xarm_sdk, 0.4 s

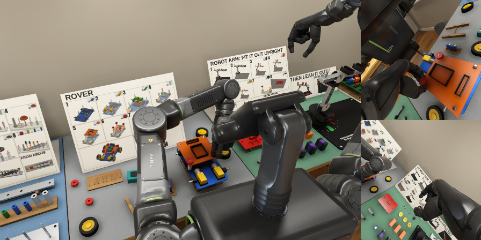R 460 -351 409, 0 0 -100, 91 42 0, 17, tips 15 24 124, 15 69 126, 7 44 74, -10 40 66, -21 40 59. L 391 -59 100, -1 0 -100, 91 -41 -1, 16, tips 16 -32 124, 23 -63 126, 6 -62 125, -11 -43 56, -22 -42 51. Base. Camera -156 249 758, 73 -23 -64, -30 -95 0
right.set_servo_cartesian([460.1, -350.6, 409.4, 180.0, -0.2, 114.9])
right.set_gripper_position(153)
right.move_thumb(15.4, 24.2, 124.1)
right.move_index(15.5, 69.4, 125.7)
right.move_middle(6.5, 43.6, 73.8)
right.move_ring(-9.8, 40.0, 65.8)
right.move_little(-20.9, 39.6, 59.4)
left.set_servo_cartesian([390.7, -58.6, 99.8, -179.6, 0.1, 65.9])
left.set_gripper_position(139)
left.move_thumb(15.8, -31.8, 124.0)
left.move_index(23.4, -63.5, 125.8)
left.move_middle(5.5, -61.5, 124.8)
left.move_ring(-10.5, -43.2, 55.8)
left.move_little(-21.8, -41.8, 50.9)
base.move(0.0, 0.0, 0.0)

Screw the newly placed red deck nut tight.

right.set_servo_cartesian([459.6, -350.4, 409.6, 180.0, -0.2, 114.9])
right.set_gripper_position(159)
right.move_thumb(15.8, 23.8, 124.7)
right.move_index(15.3, 68.4, 125.4)
right.move_middle(6.5, 43.7, 73.8)
right.move_ring(-9.9, 40.1, 65.8)
right.move_little(-21.0, 39.2, 60.0)
left.set_servo_cartesian([391.0, -58.6, 98.7, -180.0, -0.2, 58.0])
left.set_gripper_position(2)
left.move_thumb(17.6, -66.6, 108.7)
left.move_index(20.7, -41.3, 117.7)
left.move_middle(4.9, -44.3, 116.5)
left.move_ring(-10.7, -43.6, 55.5)
left.move_little(-21.1, -40.9, 51.5)
base.move(0.0, -0.1, 0.0)
